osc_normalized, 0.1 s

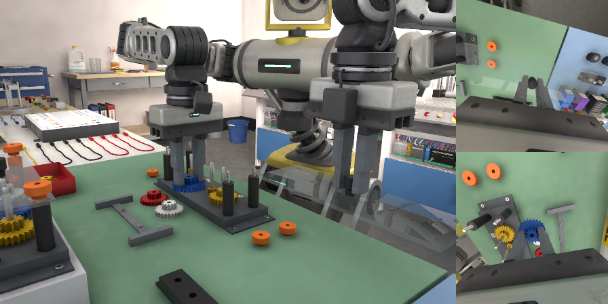R 439 61 87, 0 0 -100, 98 -19 0, 26. L 408 331 136, 0 0 -100, 19 98 0, 17. Base. Camera 817 516 285, -70 -67 -26, -69 72 0

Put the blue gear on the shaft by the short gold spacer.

[-0.114, -0.046, 0.054, 0.002, -0.002, -0.030, 1.00, 0.000, 0.000, 0.000, 0.000, 0.000, 0.000, 1.00, 0.000, 0.000, 0.000]
